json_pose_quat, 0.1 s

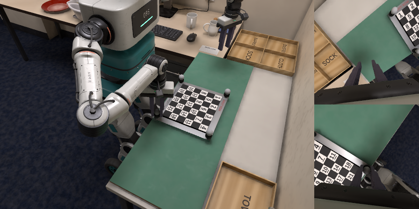R 286 -182 57, -1 0 -100, -91 -41 1, 26. L 424 326 147, 0 0 -100, -49 -87 0, 40. Base. Camera 586 -760 788, -32 62 -72, 89 45 -1
{"right": {"position": [0.286, -0.182, 0.057], "rotation": [0.002, 0.839, -0.544, -0.002], "gripper": 0.026}, "left": {"position": [0.424, 0.326, 0.147], "rotation": [0.001, -0.967, 0.255, -0.001], "gripper": 0.040}, "base": [0.000, 0.000, 0.000]}

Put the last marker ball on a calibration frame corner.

{"right": {"rotation": [0.002, 0.840, -0.543, -0.002], "gripper": 0.041}}
